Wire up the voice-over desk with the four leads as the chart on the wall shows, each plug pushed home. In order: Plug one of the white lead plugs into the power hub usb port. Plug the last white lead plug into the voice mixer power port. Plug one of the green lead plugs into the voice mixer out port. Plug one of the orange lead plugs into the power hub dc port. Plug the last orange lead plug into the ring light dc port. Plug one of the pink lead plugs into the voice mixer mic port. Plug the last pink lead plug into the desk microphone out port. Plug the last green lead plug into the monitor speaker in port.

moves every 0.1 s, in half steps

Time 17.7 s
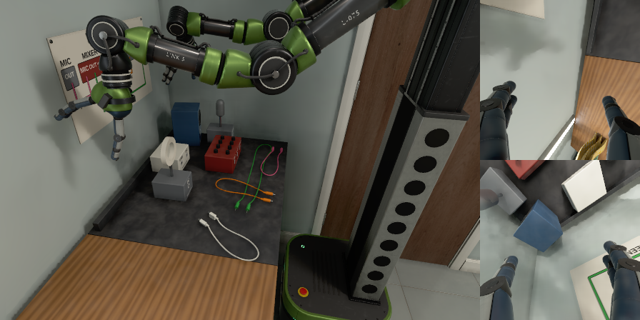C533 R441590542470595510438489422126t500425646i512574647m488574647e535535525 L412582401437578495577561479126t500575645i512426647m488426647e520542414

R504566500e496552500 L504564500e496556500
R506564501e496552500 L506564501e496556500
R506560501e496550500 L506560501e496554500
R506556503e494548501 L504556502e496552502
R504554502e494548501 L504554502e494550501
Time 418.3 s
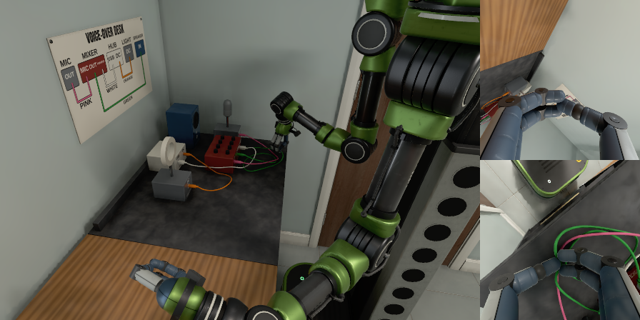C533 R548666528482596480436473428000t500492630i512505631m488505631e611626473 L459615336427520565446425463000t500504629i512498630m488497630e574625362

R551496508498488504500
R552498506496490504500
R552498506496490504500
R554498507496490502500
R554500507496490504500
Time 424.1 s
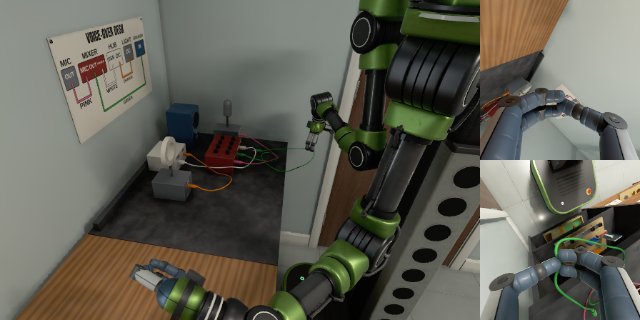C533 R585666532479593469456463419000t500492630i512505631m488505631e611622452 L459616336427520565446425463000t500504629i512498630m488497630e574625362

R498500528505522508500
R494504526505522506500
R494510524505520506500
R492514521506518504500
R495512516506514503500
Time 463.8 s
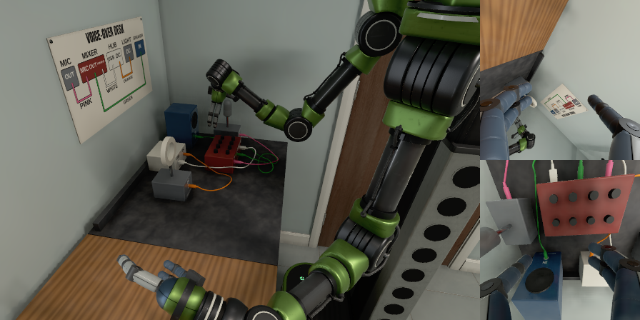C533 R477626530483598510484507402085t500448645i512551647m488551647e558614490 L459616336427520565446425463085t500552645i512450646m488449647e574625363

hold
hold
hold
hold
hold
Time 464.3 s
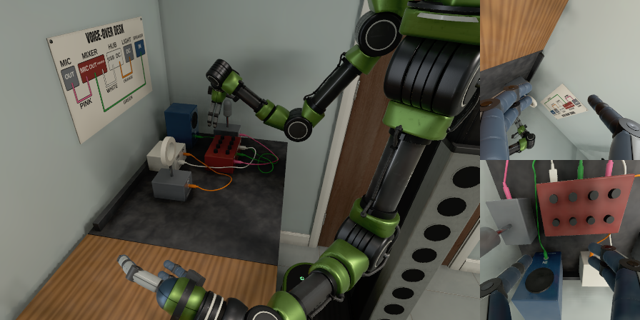C533 R477626530484598510484507402085t500448645i512551647m488551647e558614490 L459616336427520565446425463085t500552645i512450646m488449647e574625363

done
